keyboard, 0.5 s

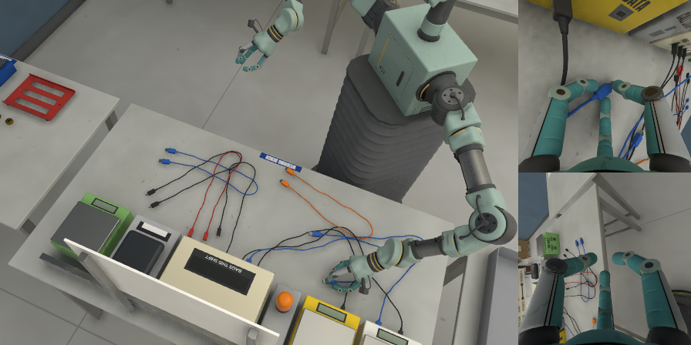R -9 1145 1180, -70 67 -24, 63 74 22, 27, tips 0 -21 146, 19 11 147, -18 11 147. L 305 1351 415, -69 71 -15, -69 -71 -15, 24, tips 0 21 147, 18 -8 146, -17 -8 146. Base. Camera 1369, 4 85 52, 100 -5 0

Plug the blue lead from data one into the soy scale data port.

L> x9 thumb 0 -11 1 index -3 1 0 middle 4 3 -1
